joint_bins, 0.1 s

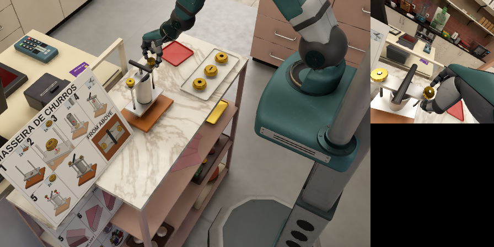R joints 2 40 118 -14 18, 590 5 214, 2 19 -98, 96 -29 -4, 26, tips 15 18 124, 15 75 125, 7 43 74. Torso joints 938. Base. Camera -27 812 1135, 32 -53 -78, -86 -51 0

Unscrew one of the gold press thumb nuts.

129 128 131 122 141 68 128 128 128 128 128 128 128 128 128 128 128 128 128
